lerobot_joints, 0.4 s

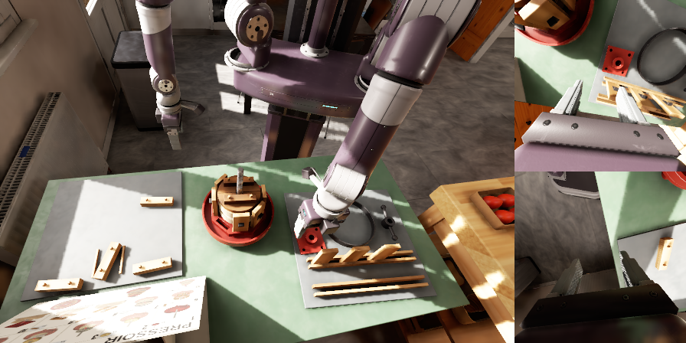R joints 54 8 76 91 2 5 15, 203 -384 132, 0 0 -100, 95 32 0, 70. L joints -14 41 25 92 2 23 37, 444 86 179, -1 -1 -100, -41 91 -1, 62. Torso joints 881. Base. Camera 744 -41 760, -60 -6 -80, -22 97 9
{"right_j1.pos": 54.1, "right_j2.pos": 7.7, "right_j3.pos": 76.5, "right_j4.pos": 91.0, "right_j5.pos": 2.2, "right_j6.pos": 4.6, "right_j7.pos": 14.9, "right_grip.pos": 74, "left_j1.pos": -14.4, "left_j2.pos": 40.5, "left_j3.pos": 24.9, "left_j4.pos": 92.1, "left_j5.pos": 2.2, "left_j6.pos": 22.9, "left_j7.pos": 36.9, "left_grip.pos": 66, "t1.pos": 880.7, "forward.pos": 0.0, "left.pos": 0.0, "turn_left.pos": 0.0}

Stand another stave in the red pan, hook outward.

{"right_j1.pos": 54.1, "right_j2.pos": 7.7, "right_j3.pos": 76.5, "right_j4.pos": 91.1, "right_j5.pos": 2.0, "right_j6.pos": 4.5, "right_j7.pos": 15.1, "right_grip.pos": 74, "left_j1.pos": -6.0, "left_j2.pos": 43.1, "left_j3.pos": 26.3, "left_j4.pos": 91.0, "left_j5.pos": 0.3, "left_j6.pos": 20.1, "left_j7.pos": 23.6, "left_grip.pos": 66, "t1.pos": 880.7, "forward.pos": 0.0, "left.pos": 0.0, "turn_left.pos": 0.0}
